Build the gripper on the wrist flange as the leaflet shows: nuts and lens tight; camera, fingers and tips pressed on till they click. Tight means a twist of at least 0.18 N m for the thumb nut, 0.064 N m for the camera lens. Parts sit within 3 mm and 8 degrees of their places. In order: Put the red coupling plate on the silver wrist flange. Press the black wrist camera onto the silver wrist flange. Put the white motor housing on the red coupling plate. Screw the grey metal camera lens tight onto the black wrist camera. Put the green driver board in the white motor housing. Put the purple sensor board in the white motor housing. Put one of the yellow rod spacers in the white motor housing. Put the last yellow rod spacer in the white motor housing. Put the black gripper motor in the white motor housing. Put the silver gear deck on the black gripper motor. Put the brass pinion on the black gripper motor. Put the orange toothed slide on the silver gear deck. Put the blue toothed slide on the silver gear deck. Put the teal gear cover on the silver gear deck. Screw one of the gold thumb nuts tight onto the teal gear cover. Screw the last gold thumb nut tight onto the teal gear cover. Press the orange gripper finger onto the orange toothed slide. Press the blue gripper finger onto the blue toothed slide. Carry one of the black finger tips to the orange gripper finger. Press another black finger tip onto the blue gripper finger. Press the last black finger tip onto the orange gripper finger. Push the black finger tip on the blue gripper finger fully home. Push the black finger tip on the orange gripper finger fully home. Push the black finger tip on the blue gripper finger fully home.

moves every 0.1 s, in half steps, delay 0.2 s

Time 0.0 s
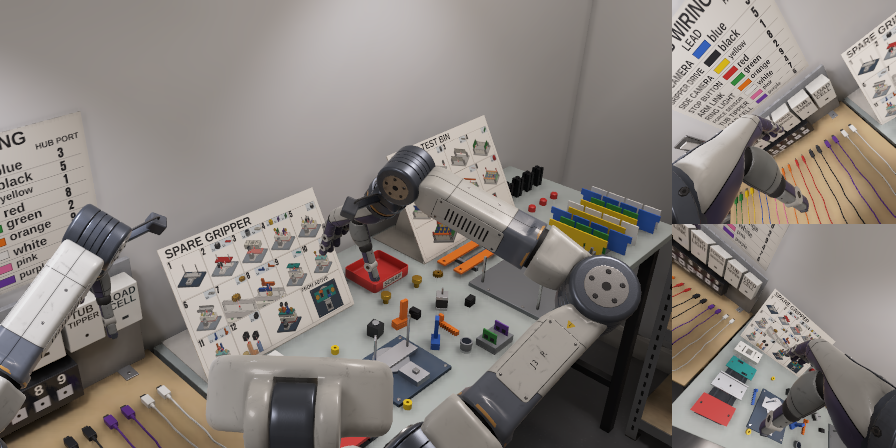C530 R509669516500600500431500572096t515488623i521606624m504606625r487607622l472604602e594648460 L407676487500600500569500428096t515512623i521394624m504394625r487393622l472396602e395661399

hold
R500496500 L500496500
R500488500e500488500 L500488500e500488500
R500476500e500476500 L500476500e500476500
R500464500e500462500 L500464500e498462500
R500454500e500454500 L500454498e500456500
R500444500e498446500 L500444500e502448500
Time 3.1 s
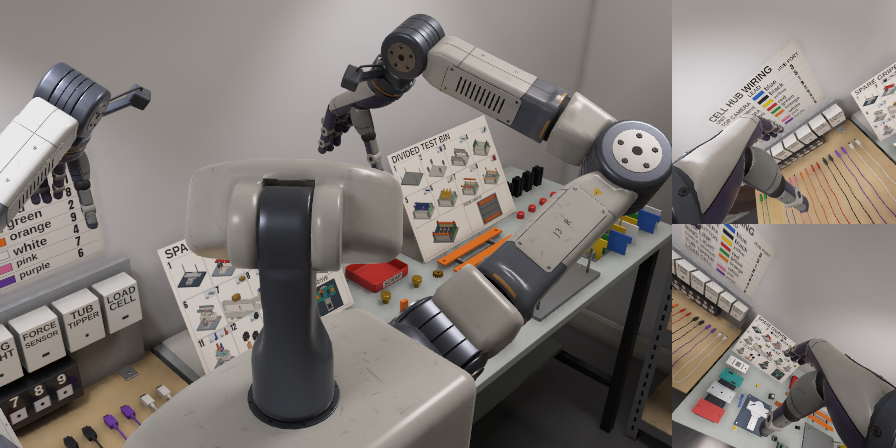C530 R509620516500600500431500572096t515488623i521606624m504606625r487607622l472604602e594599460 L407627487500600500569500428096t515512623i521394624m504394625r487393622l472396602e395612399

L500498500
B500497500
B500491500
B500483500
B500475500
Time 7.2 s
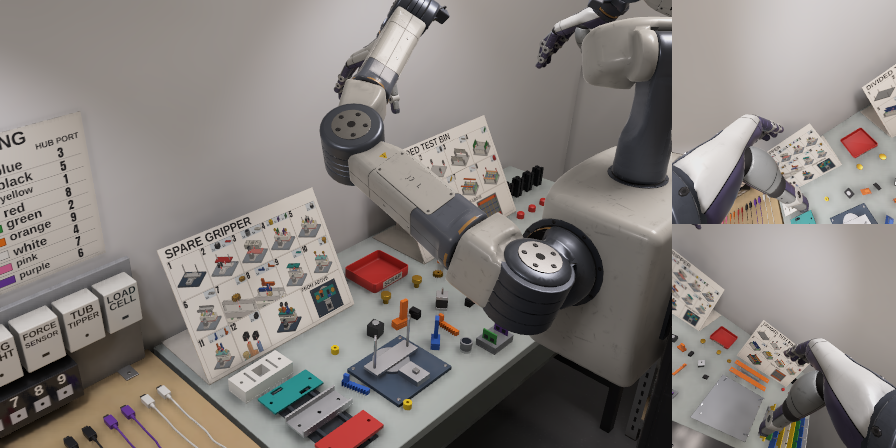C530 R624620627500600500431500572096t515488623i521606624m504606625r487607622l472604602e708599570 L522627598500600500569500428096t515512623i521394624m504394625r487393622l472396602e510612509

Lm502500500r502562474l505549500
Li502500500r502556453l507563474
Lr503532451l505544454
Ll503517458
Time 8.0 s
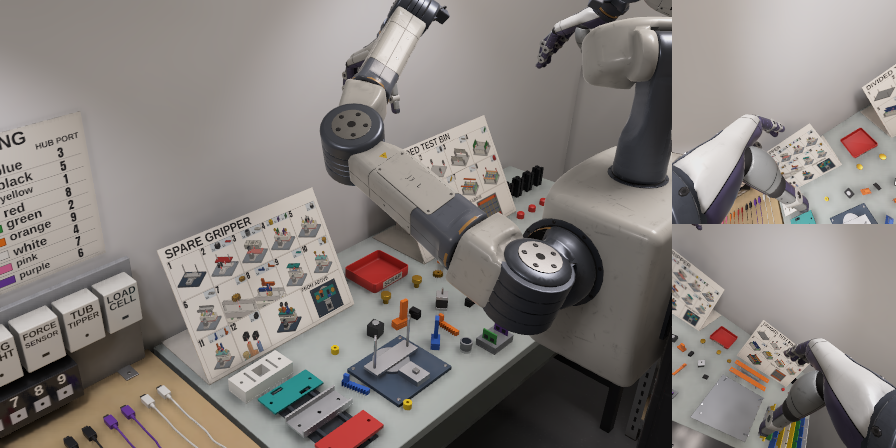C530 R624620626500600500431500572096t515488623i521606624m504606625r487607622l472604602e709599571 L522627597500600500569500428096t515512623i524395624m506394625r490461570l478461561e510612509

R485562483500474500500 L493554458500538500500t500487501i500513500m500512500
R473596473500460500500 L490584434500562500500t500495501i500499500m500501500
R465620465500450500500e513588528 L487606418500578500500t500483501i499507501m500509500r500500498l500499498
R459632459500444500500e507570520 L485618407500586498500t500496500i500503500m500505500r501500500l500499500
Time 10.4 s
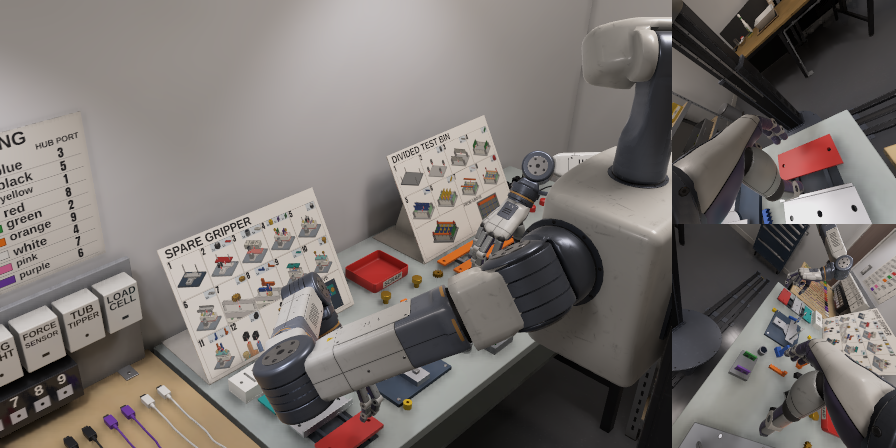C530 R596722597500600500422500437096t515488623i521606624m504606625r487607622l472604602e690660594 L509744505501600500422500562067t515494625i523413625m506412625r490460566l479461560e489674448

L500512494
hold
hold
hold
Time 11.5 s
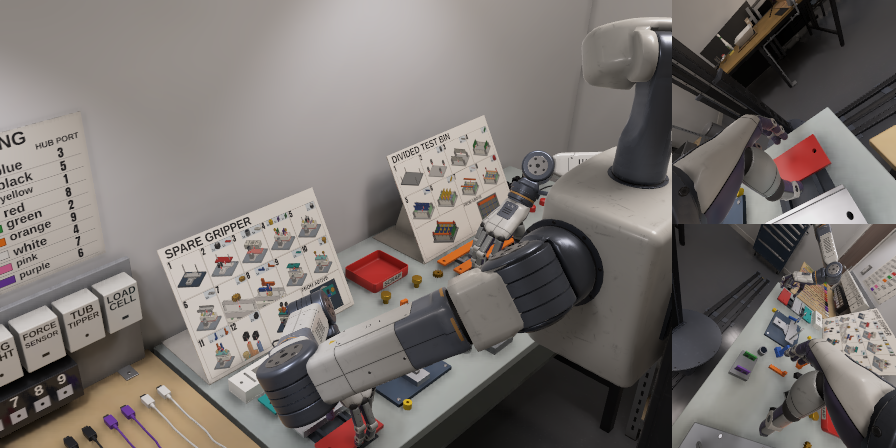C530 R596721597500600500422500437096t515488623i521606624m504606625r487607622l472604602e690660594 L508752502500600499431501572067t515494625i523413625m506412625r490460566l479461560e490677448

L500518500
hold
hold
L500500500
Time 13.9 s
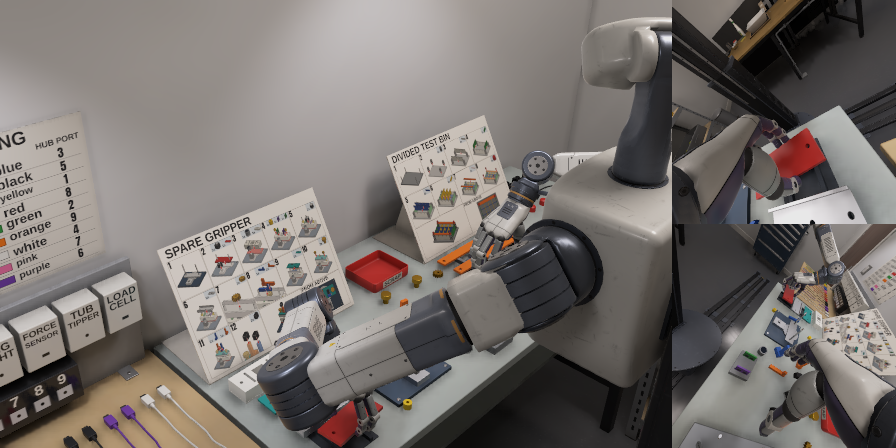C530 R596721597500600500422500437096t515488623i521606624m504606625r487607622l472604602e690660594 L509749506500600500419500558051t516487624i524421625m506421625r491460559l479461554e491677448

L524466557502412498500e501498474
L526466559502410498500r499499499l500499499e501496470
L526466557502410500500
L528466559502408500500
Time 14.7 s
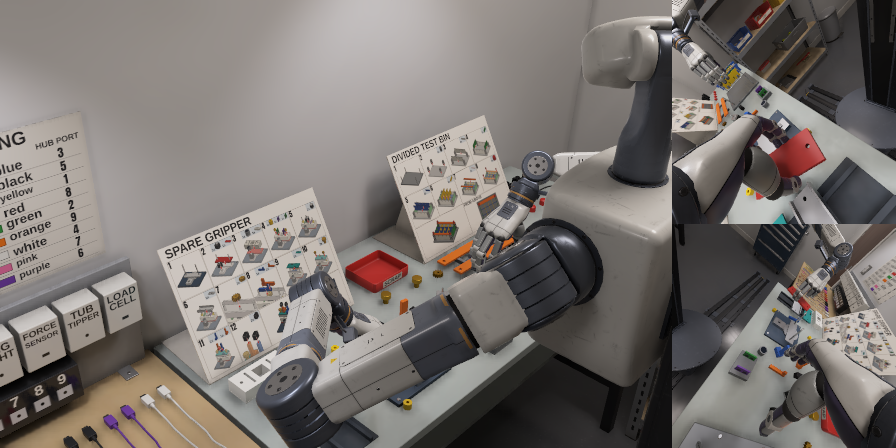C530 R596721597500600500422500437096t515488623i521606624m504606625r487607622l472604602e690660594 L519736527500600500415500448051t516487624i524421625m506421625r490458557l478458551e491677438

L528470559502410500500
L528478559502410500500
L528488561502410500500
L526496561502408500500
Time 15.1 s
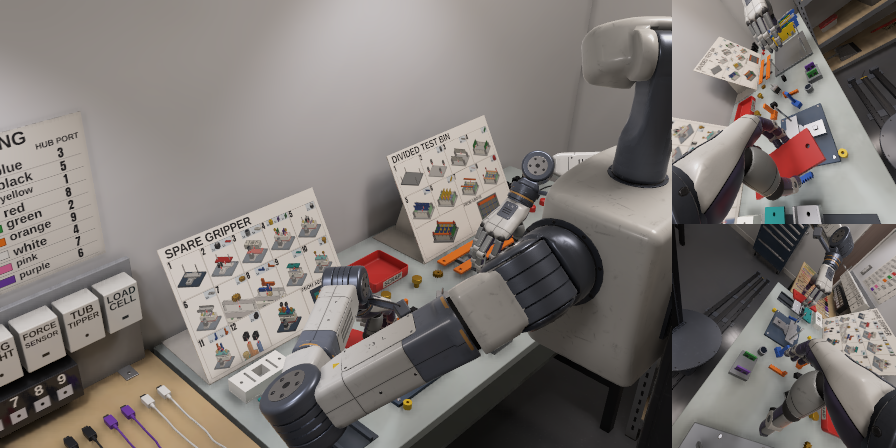C530 R596721597500600500422500437096t515488623i521606624m504606625r487607622l472604602e690660594 L524730538500600500457500410051t516487624i524421625m506421625r490458556l478458551e493679437

L526500561502410502500
L528502561502408502500
L526502559500410502500
L524504555500416502500
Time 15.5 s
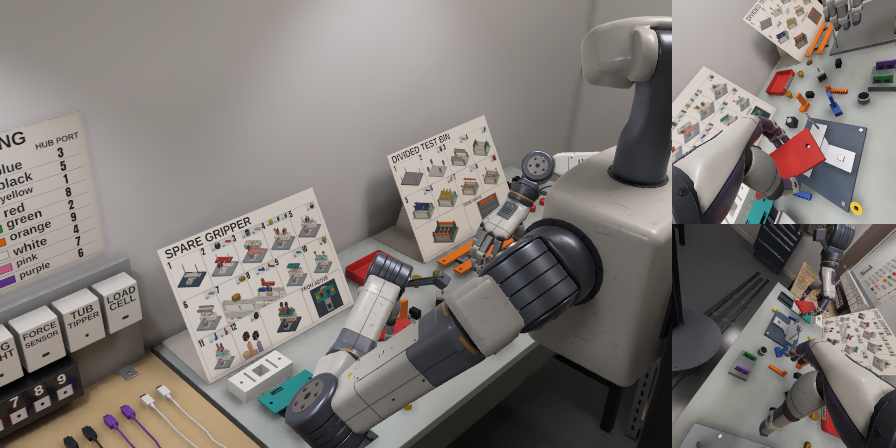C530 R596721597500600500422500437096t515488623i521606624m504606625r487607622l472604602e690660594 L529729549501600500515500401051t516487624i524421625m506421625r490458556l478458551e501691446

L520506547500428504500
L517508533500448504500
L509508518500468502500
L504508508
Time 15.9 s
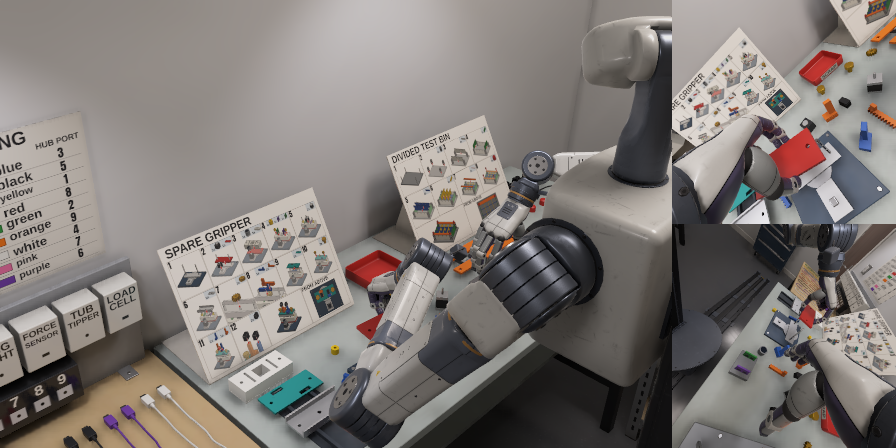C530 R596721598500600500422500437096t515488623i521606624m504606625r487607622l472604602e690660594 L534730559500600501562501422051t516487624i524421625m506421625r490458556l478458551e516702463

hold
hold
hold
L502500500
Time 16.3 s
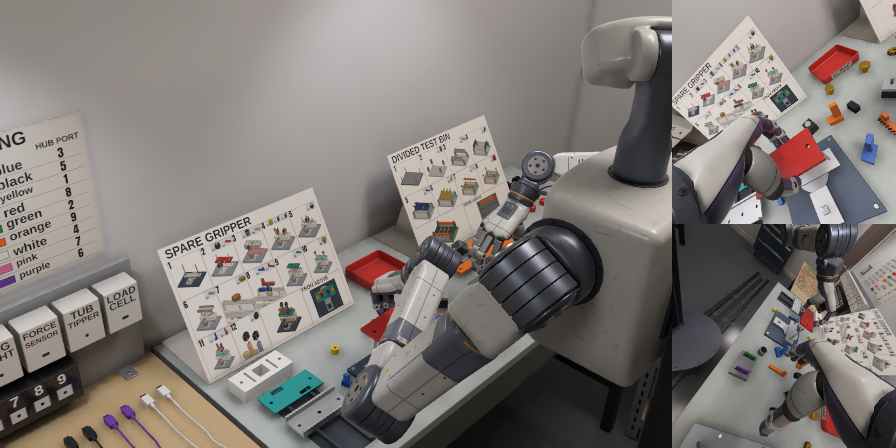C530 R596721597500600500422500437096t515488623i521606624m504606625r487607622l472604602e690660594 L534731561500600501569501428051t516487624i524421625m506421625r490458556l478458551e521705468

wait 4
L500502502498500502500
L502506504496500504500
L504508504496498506500
L504508504496498506500
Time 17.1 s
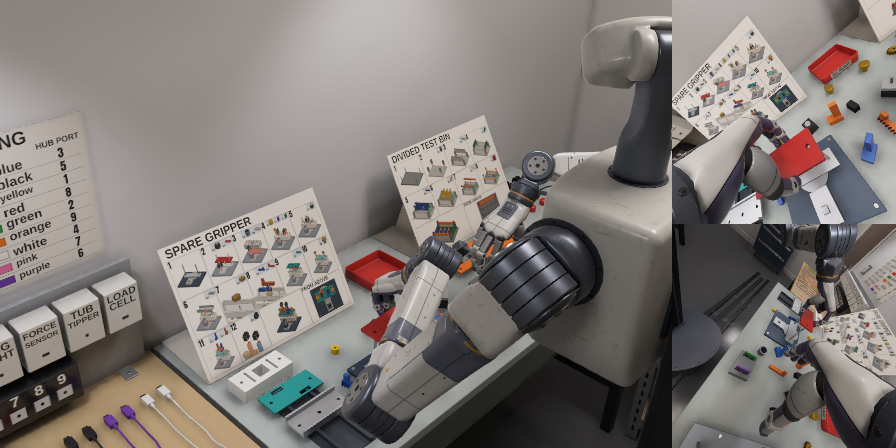C530 R596721597500600500422500437096t515488623i521606624m504606625r487607622l472604602e690660594 L535732561499600500569501428051t516487624i524421625m506421625r490458556l478458551e521705468

L502508502
L500506500498500502500
L500508500
L500508500e494498500
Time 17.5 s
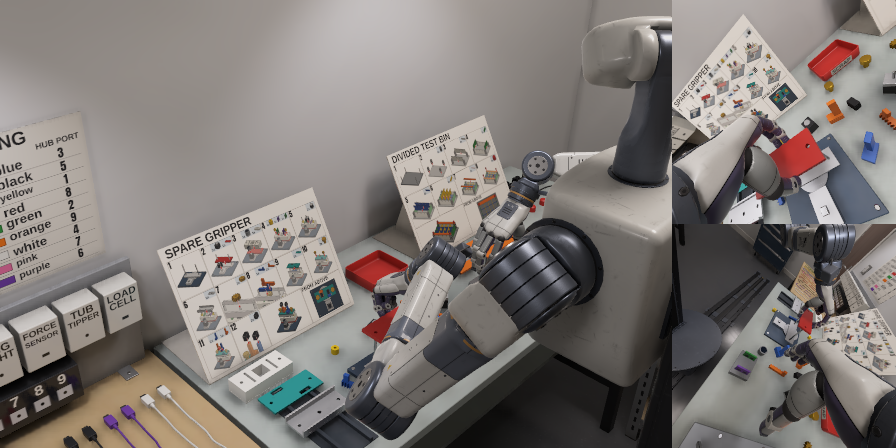C530 R596721597500600500422500437096t515488623i521606624m504606625r487607622l472604602e690660594 L535733562496600498570501428051t516487624i524421625m506421625r490458556l478458551e522705470

hold
hold
hold
L500504500
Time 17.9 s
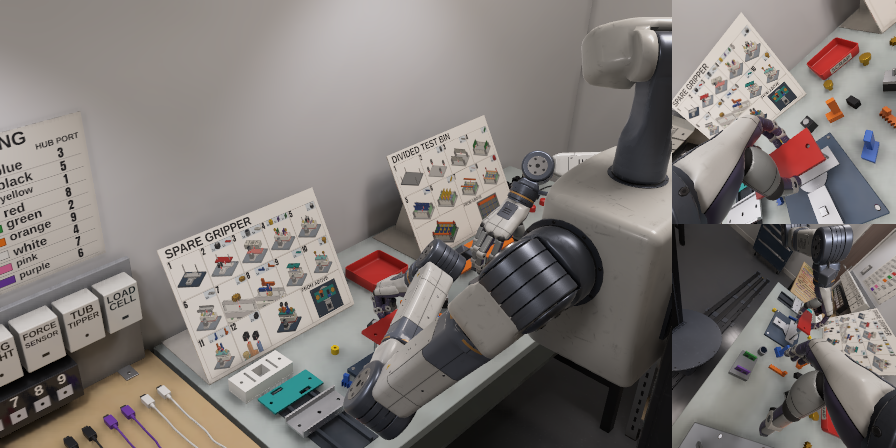C530 R596721597500600500422500437096t515488623i521606624m504606625r487607622l472604602e690660594 L535735562496600498570501428051t516487624i524421625m506421625r490458556l478458551e521705470

L500508500
L500512500
L500510500
L500506498
L500504496
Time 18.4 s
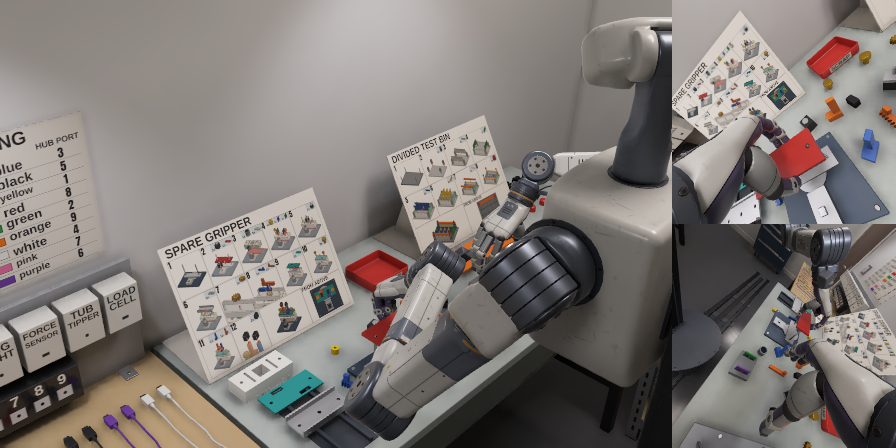C530 R596721597500600500422500437096t515488623i521606624m504606625r487607622l472604602e690660594 L535736562496600498570501428051t516487624i524421625m506421625r490458556l478458551e522705470

L500502500
L500502504
L500502502
L500504500
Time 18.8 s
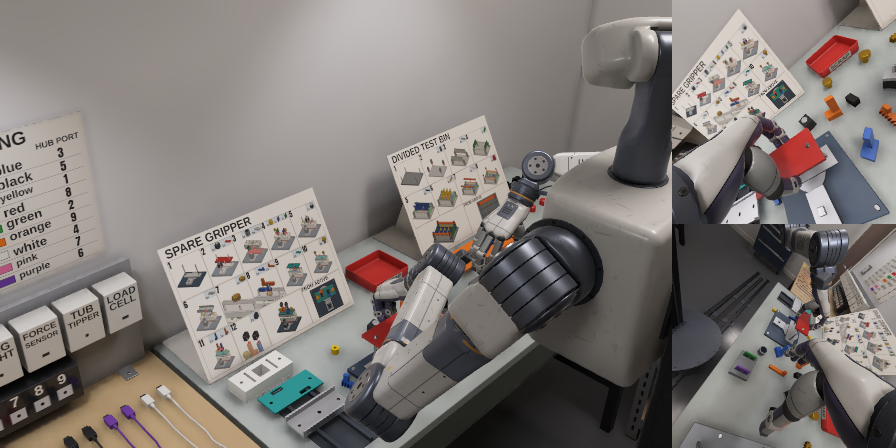C530 R596721597500600500422500437096t515488623i521606624m504606625r487607622l472604602e690660594 L535737561496600498570501428051t516487624i524421625m506421625r490458556l478458551e522705469

hold
L500502498
hold
hold
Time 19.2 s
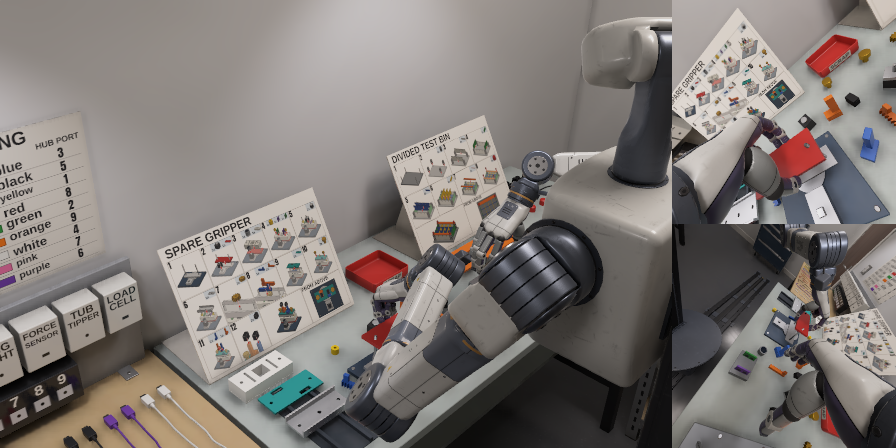C530 R596721597500600500422500437096t515488623i521606624m504606625r487607622l472604602e690660594 L535738562496600498570501428051t516487624i524421625m506421625r490458556l478458551e522705469

hold
L500516500
L500532500
L500544500
L500544500
L500544500
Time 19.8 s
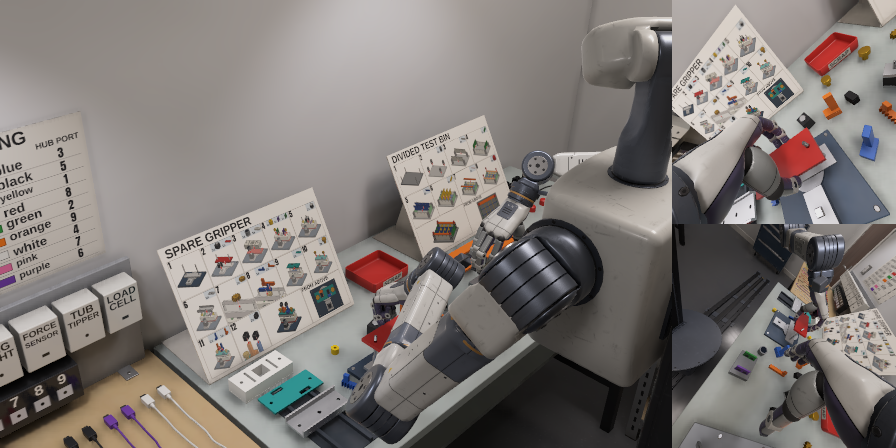C530 R596721597500600500422500437096t515488623i521606624m504606625r487607622l472604602e690660594 L535740561496600498570501428051t516487624i524421625m506421625r490458556l478458551e523706468

L500544500
L500542500
L500538500
L500528500e500500498
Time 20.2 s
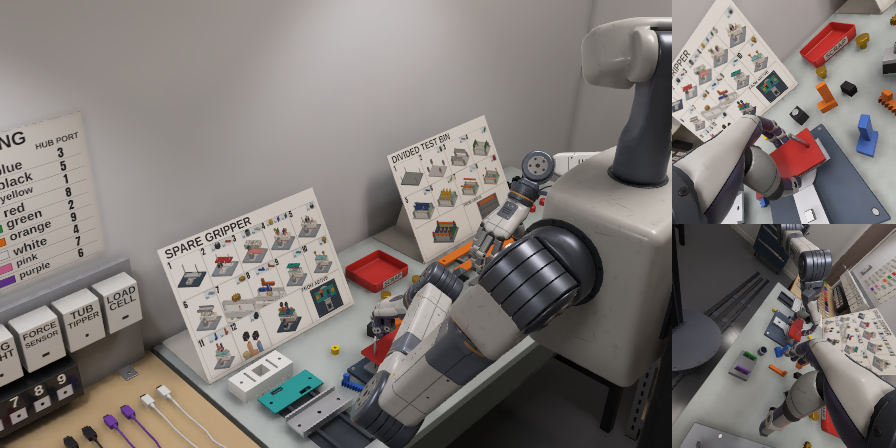C530 R596721597500600500422500437096t515488623i521606624m504606625r487607622l472604602e690660594 L535749562496600497570501428051t516487624i524421625m506421625r490458556l478458551e525707467

L500516500
L500506500
hold
hold
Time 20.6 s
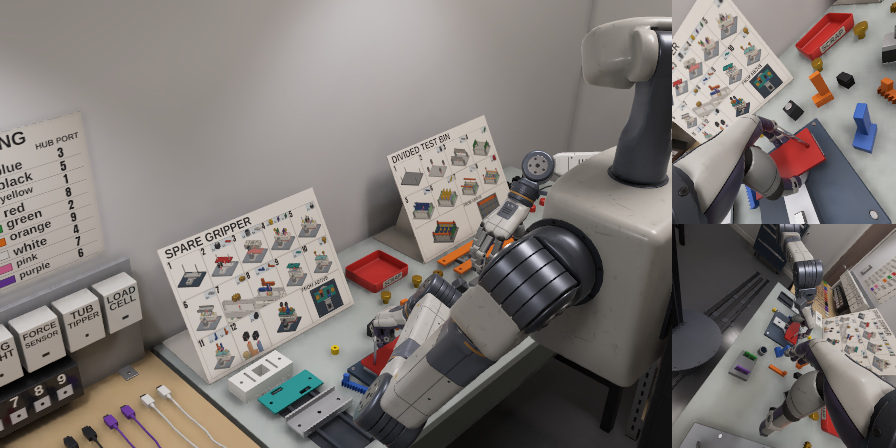C530 R596721597500600500422500437096t515488623i521606624m504606625r487607622l472604602e690660594 L535755562496600498570501428051t516487624i524421625m506421625r490458556l478458551e525708466

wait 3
Ri501500500r500492501l500499501
Ri502500500m501500500r500462496l502480507
Rm502500500r502437471l505448499
Ri502500500m502500500r502446450l507437471
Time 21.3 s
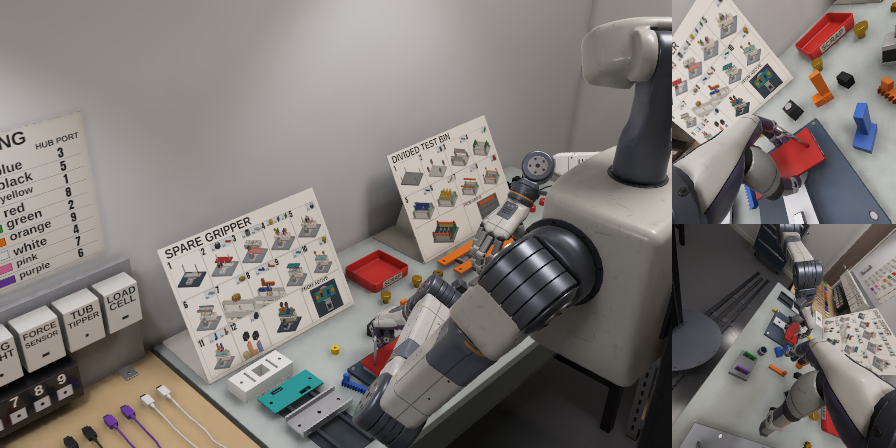C530 R596721597500600500422500437096t515488623i521606624m504606625r487605622l472604602e690660594 L535755562496600498570501428051t516487624i524421625m506421625r490458556l478458551e525708466

Rr502472451l505458453
Rr501495472l502485461
Rl500500481
Rr500501497
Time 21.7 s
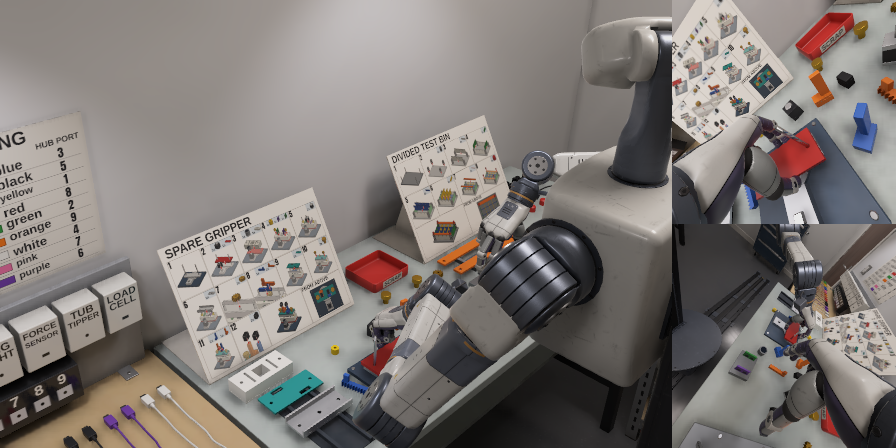C530 R596721597500600500422500437096t515488623i524605624m506606625r489540577l479539579e690660594 L535755562496600498570501428051t516487624i524421625m506421625r490458556l478458551e525708466

Rt500511501i500485501m500488500r500500498l501501497 Lt500493500i500504500m500504499
Rt500512501 Lt500501500i500501500m500501500
R490504498500506500500t500513501i500487500m500488500 L500498500t500502500i500498500m500498500
R472510495500514500500t500512500i500490500m500488500 L500496500t500504500i500496500m500496500
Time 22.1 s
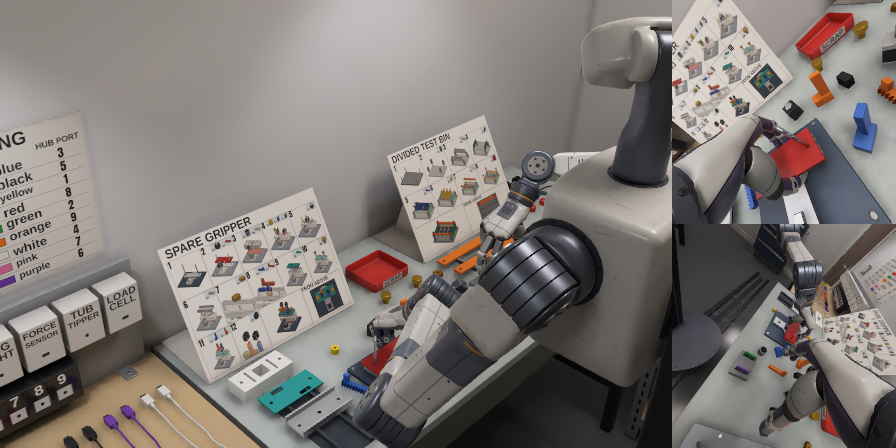C530 R596721597500600500422500437096t515490624i524602625m506604625r490541567l478539560e690660594 L535755562496600498570501428051t516487624i524421625m506421625r490458556l478458551e525708466

R440522490500530500500t500513500i500488500m500488500 L500486498t500508500i500492500m500491500r500501502l500501501
R408532485500546500500t500512500i500488500m500488500 L500470500t500509500i500493500r500503503l501503503
R383542480500560500500t500511500i500496500m500490500 L494448492500504500500m500496500r500501506l500501504
R371546478500564500500t500503500i500497500m500495500 L485432479500514500500t500501500l500501503
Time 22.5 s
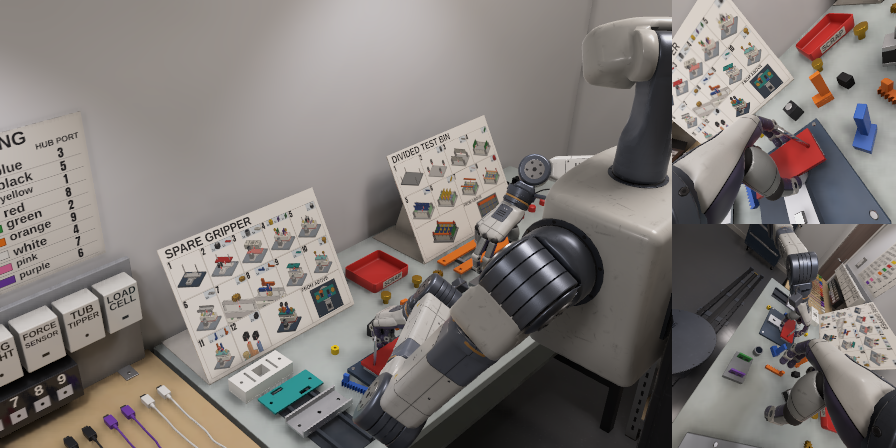C530 R591723597500600500417500444064t515507624i524584626m506587625r490540566l479539560e687663594 L535754562496600498570501428059t516490624i524416625m506416626r490458556l478458551e525708466

R369546476500566500500t500503500i500498500m500496500 L467422455500530498500r500500504l500501505
R367546474502568500500 L450416426500548498500r500500502e405448409
R365544474502568502500t501513498i499493499m500493498r500500498l500500498 L433420402500564498500r500500502l501501504e386422374
R365546476504568502500t500504499i500497499m500497499r501500500l500499500 L426434388500574498500r500500502e387396350
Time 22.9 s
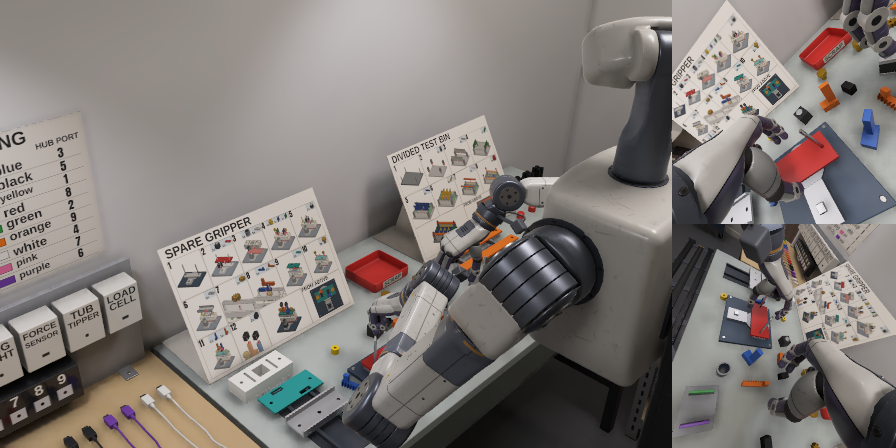C530 R569732593501600499402501480048t515515624i524577626m506578625r490540566l479539560e673677594 L533742558496600498563501423068t516495624i524412625m506412626r490460562l478460556e519705462

R369548478502566500500t500499500i500501500m500501500r500500501 L422452381498578496500r500500502
R373548478502566500500r500500501l500500501 L420466377498582496500r500500502
R393542481502556500500 L422474379498580496500
R422530485504542500500 L426478390500572496500
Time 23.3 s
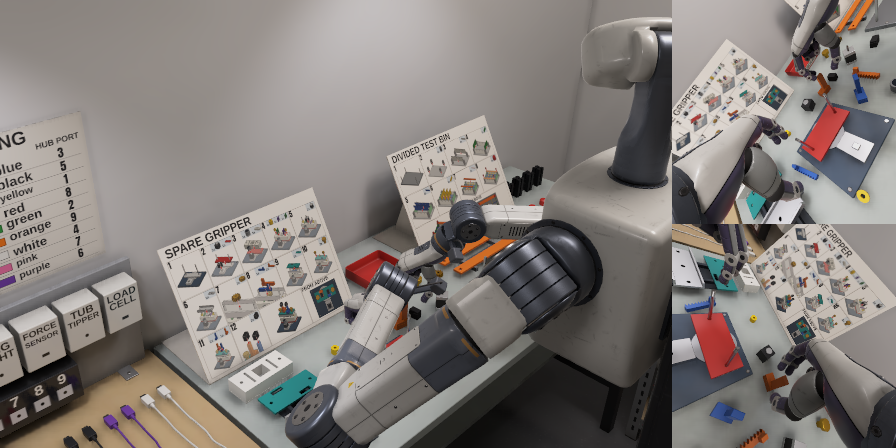C530 R544740589500600499403501524038t515521624i524573625m506574624r490540566l479539559e650693587 L520730539496600499523500403068t516495624i524412625m506412626r490460565l479461559e499688437

R450520492504528500500 L431480400500566494500e487390416
R474514497502516502500 L433484404498564496500e496410436
R490510500 L433484406498564496500
L437486412500558496500
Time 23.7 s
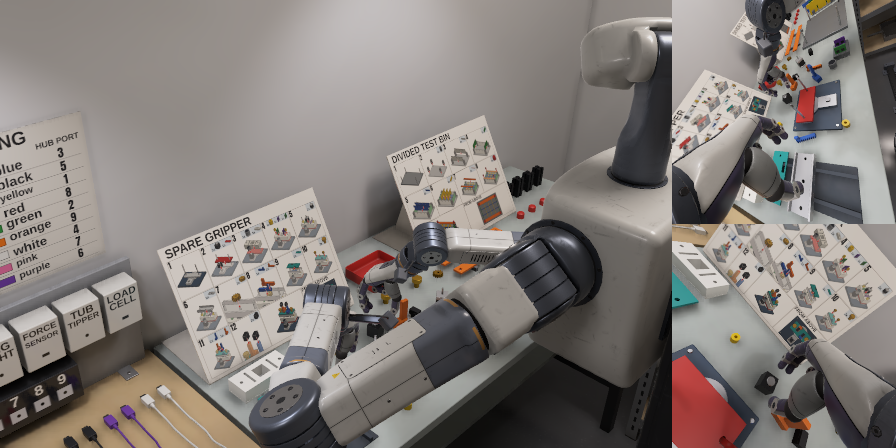C530 R527747586500600499414501551044t515518624i524576625m506576625r490540566l478539560e631701576 L506725517498600500474499403068t516495624i524412625m506412626r490460566l479461560e492663414

R500504500 L448486426500550496500
L464492449500534498500
L481496473500518498500
hold
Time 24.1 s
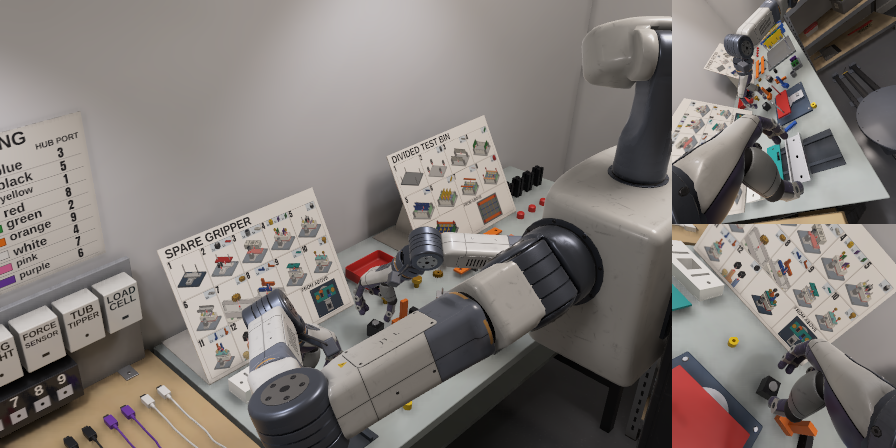C530 R526748586499600500416500554044t515518624i524576625m506576625r490540566l478539560e630702575 L494722501499600500440500420068t516495624i524412625m506412626r490460566l479461560e493653406

hold
L500502500498500500500
hold
hold
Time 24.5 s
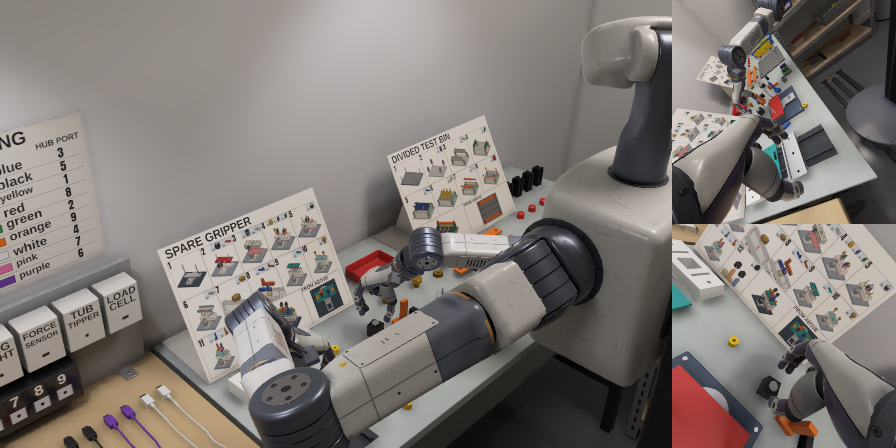C530 R526748586500600500416500554044t515518624i524576625m506576625r490540566l478539560e630702575 L492722497500600501434501425068t516495624i524412625m506412626r490460566l479461560e493652405

hold
hold
R502514500
R502528500500502498500
R502542500
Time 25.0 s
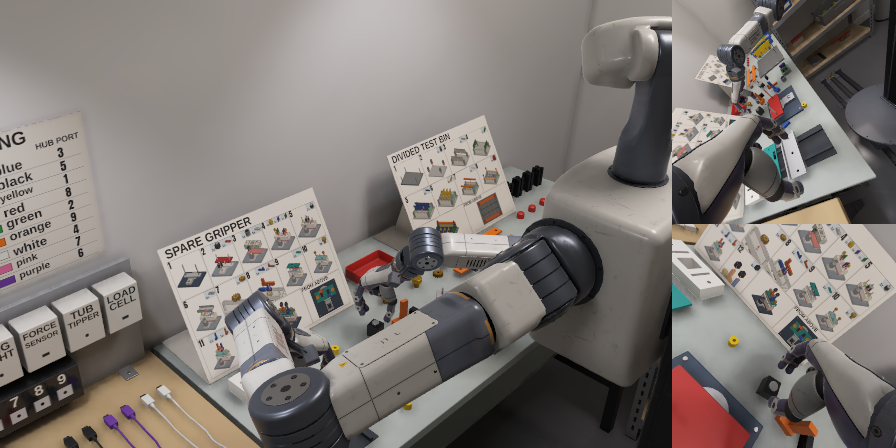C530 R526748586500600500416500554044t515518624i524576625m506576625r490540566l478539560e630702575 L492722497500600500434500425068t516495624i524412625m506412626r490460566l479461560e493652406

R500542500500502500500
R500534500
R500522500
hold
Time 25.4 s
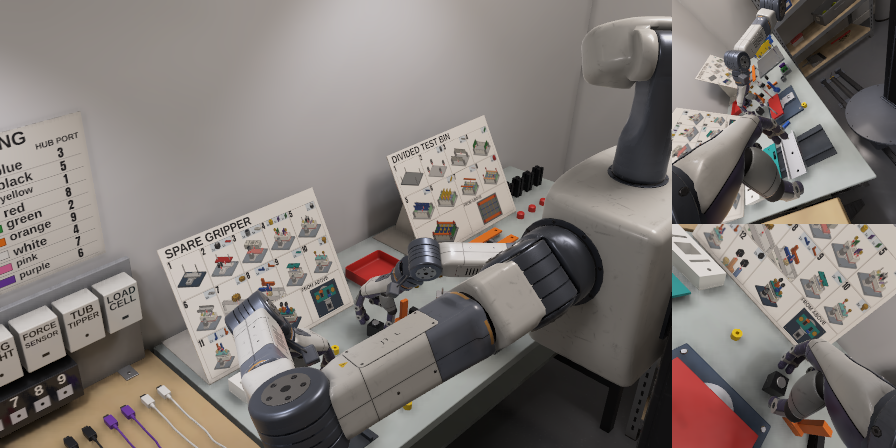C530 R526756586500600500416500554044t515518624i524576625m506576625r490540566l478539560e630703573 L492722497500600500434500425068t516495624i524412625m506412626r490460566l479461560e493653406

hold
hold
Rt500506500i500495500m500495500
hold
Ri500495500
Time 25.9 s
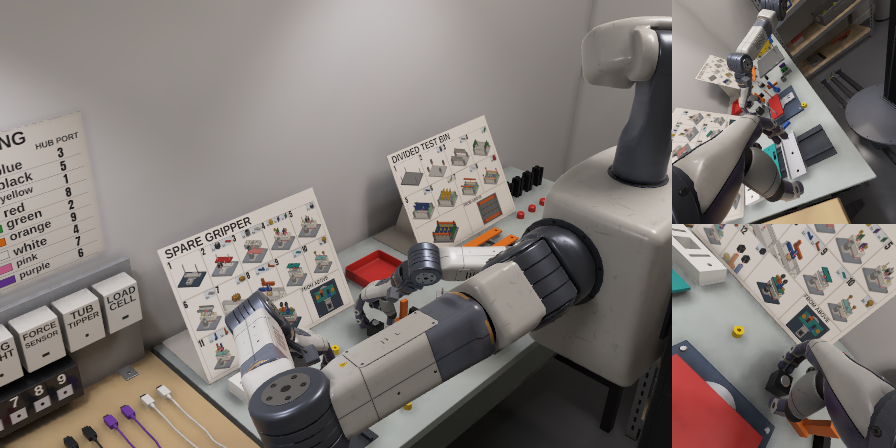C530 R526757586500600500416500555044t515518624i524576625m506576625r490540566l478539560e630704572 L492722497500600500434500425068t516495624i524412625m506412626r490460566l479461560e493653406

Rt500504500i500495500m500495500
Rt500503500i500495500
Rt500503500i500495500m500496500
Rt500504500i500495500m500495500
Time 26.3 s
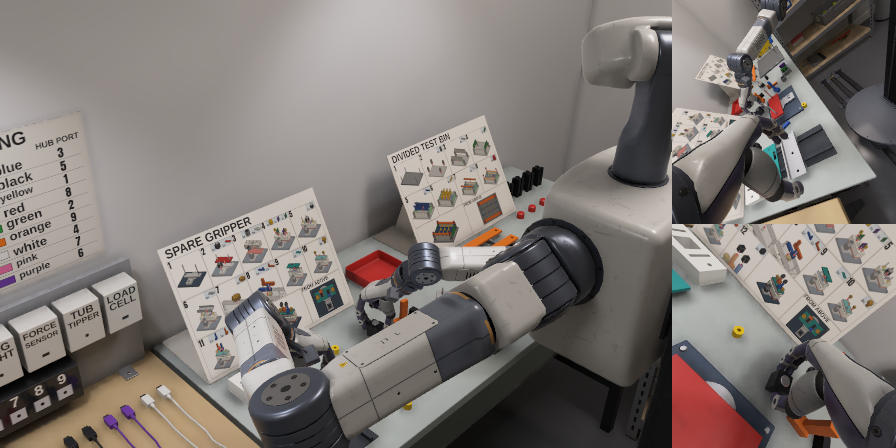C530 R526757586500600500416500555030t515524624i524569625m506570625r490540566l478539560e630704572 L492722497500600500434500425068t516495624i524412625m506412626r490460566l479461560e493653406

Rt500499500i500499500
Rt500501500i500499500m501500500
Rt501513497i499494498m500496498r500500499l500500499
Rt502525492i498488496m500491496r500500497l501500497
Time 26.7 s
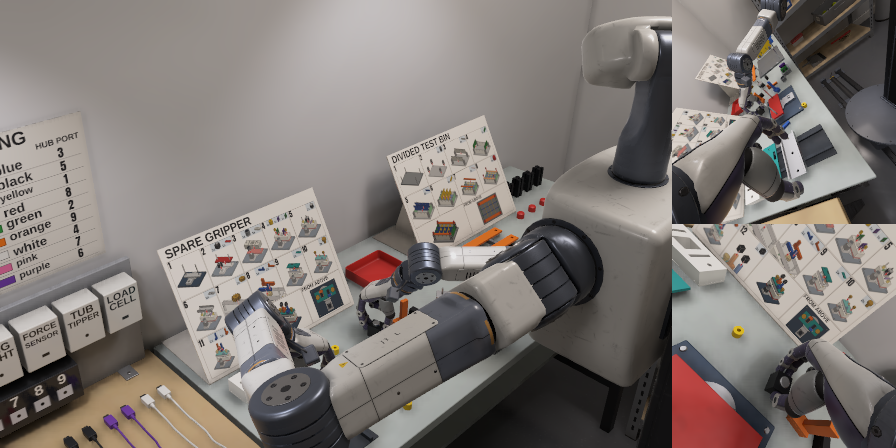C530 R526757586500600500416500555027t515524625i524566626m506566626r490540566l478539560e630704572 L492722497500600500434500425068t516495624i524412625m506412626r490460566l479461560e493652406

Rt503532488i498484495m499486494
R500498500t503530489r500500497
R500484500i498483495m499485494r500500497l501501498
R502466498l501500498
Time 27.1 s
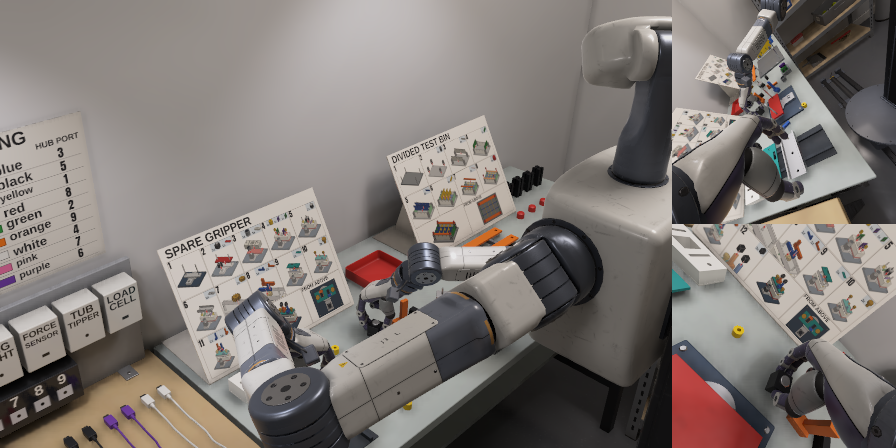C530 R526757586500600500416500555023t515528624i524565625m506566625r490540563l479539557e630704572 L492722497500600500434500425068t516495624i524412625m506412626r490460566l479461560e493653406

R506440486500502500500r500500497l500500498
R515422468500506500500m499486494r500500497l500500498
R526404447500508500500e512500506
R534398429500512500500i498484494r500501497l500501498e508502502
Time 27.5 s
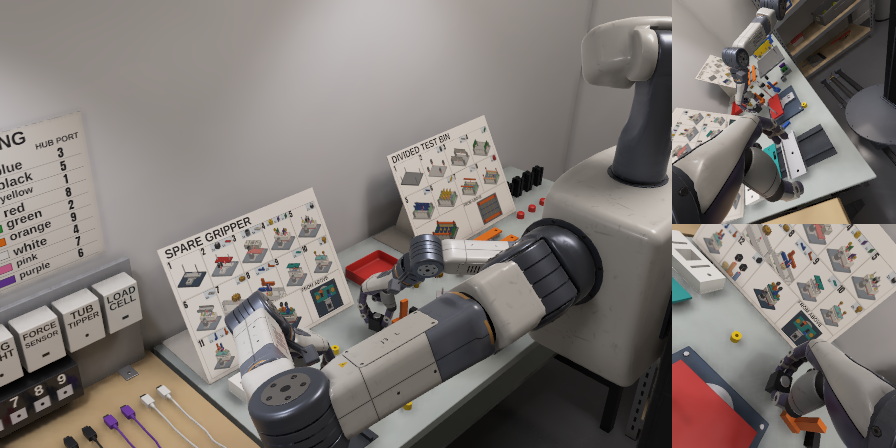C530 R527750585500600500417500555023t515527624i524565626m506566625r490540560l479539555e631703573 L492722497500600500434500425068t516495624i524412625m506412626r490460566l479461560e493653406

R541402415500514498500
R547424405500516498500
R549484404498516498500t504530489r499501499l500501499
R549540402498516498500
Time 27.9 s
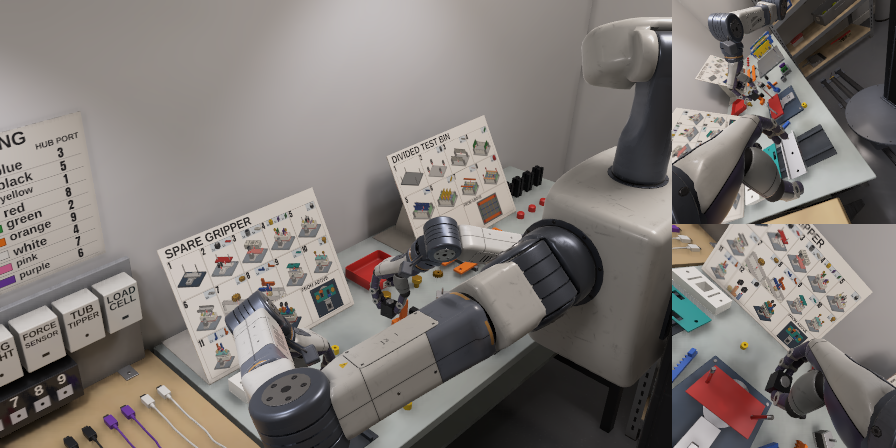C530 R533731571500600500421500562023t515527624i524565625m506566625r490541557l479540552e632704573 L492722497500600500434500425068t516495624i524412625m506412626r490460566l479461560e493653406

R545580407498514498500
R539584419500512500500r500502499l500501499
R528570441500510500500e527522459
R519550461
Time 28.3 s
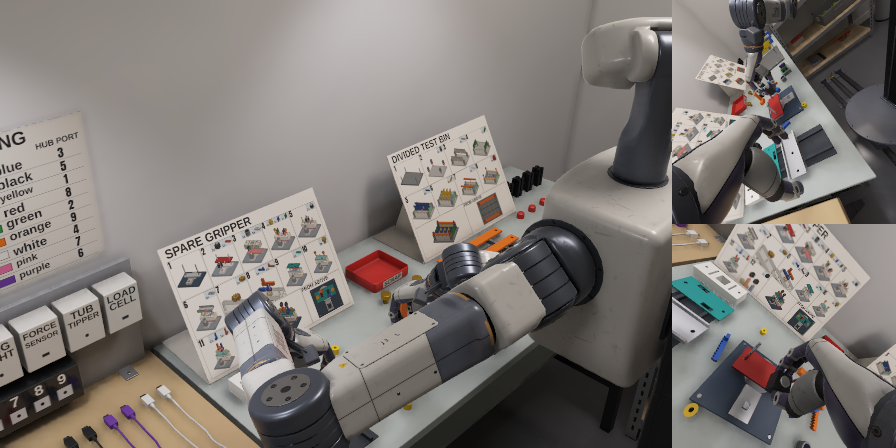C530 R542738554500600499428500569023t515527624i524565625m506565625r490541557l478541552e636710563 L492722497500600500434500425068t516495624i524412625m506412626r490460566l479461560e493653406

R509528482
R504516492
hold
hold
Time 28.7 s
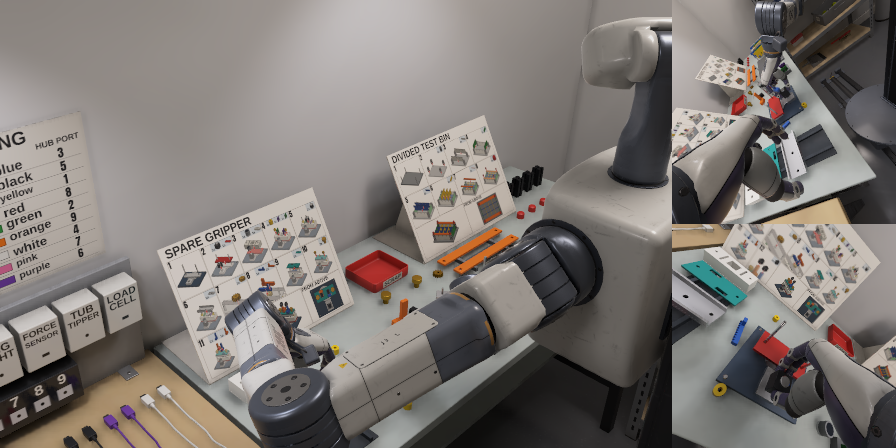C530 R545747547500600499431500572023t515527624i524565625m506565625r490543556l478542551e640713557 L492722497500600500434500425068t516495624i524412625m506412626r490460566l479461560e493653406

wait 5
R498504500504504498500
R498508500506506498500
R496510498508506498500
R498510498
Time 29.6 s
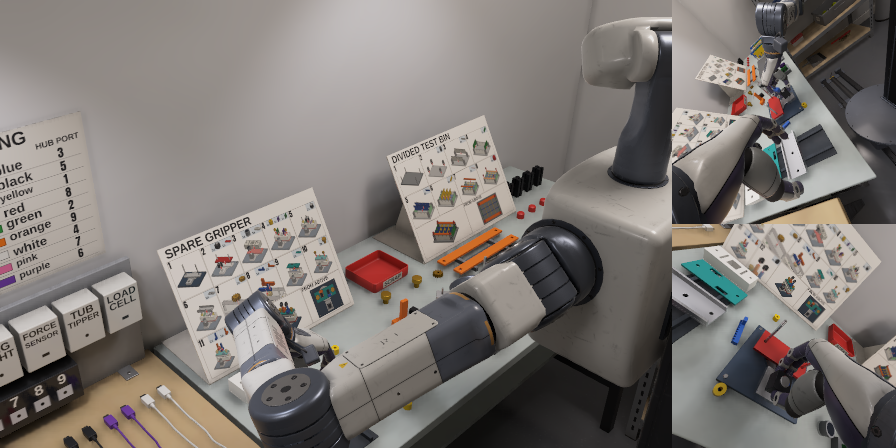C530 R545748547500600500431500572023t515527624i524565625m506565625r490543556l478542551e640714557 L492722497500600500434500425068t516495624i524412625m506412626r490460566l479461560e493653406

R498510500
R500510502
hold
hold
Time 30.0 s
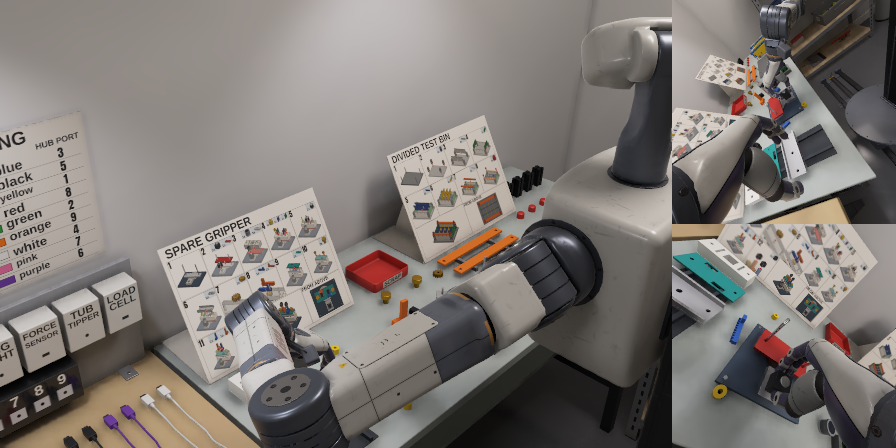C530 R545750547501600504433498574023t515527624i524565625m506565625r490543556l478542551e639714555 L492722497500600500434500425068t516495624i524412625m506412626r490460566l479461560e493653406

hold
R500502500
hold
R502506500
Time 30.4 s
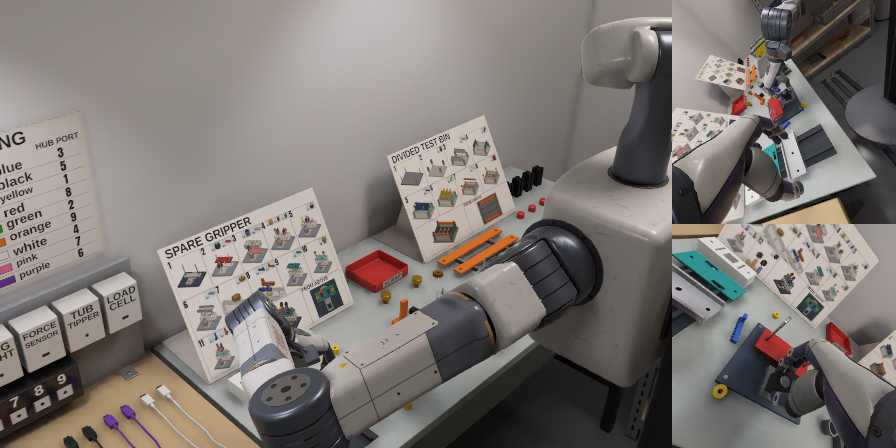C530 R545751547501600503433498574023t515527624i524564625m506565625r490543556l478542551e639714555 L492722497500600500434500425068t516495624i524412625m506412626r490460566l479461560e493653406

R500510500
R500514500
R500518500
R502522500
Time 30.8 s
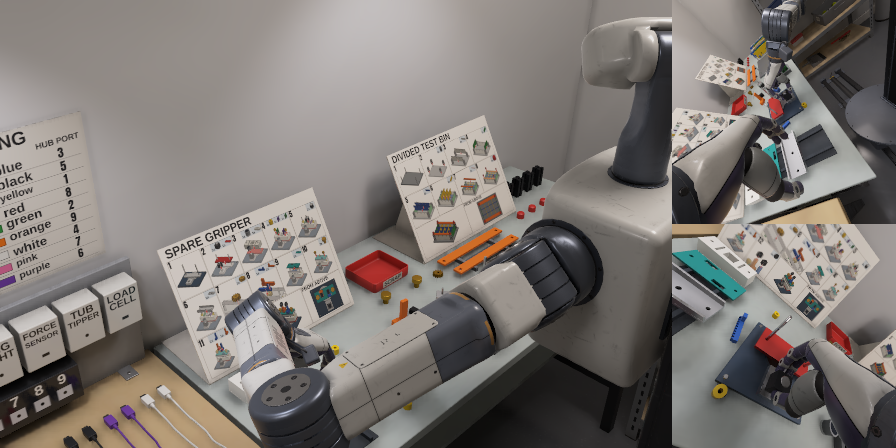C530 R545751547501600504433498574023t515527624i524564625m506565625r490543556l478542551e639714555 L492722497500600500434500425068t516495624i524412625m506412626r490460566l479461560e493653406

R502524500
Rt505531488i497485495m500487495
Rt504531489
R502518500
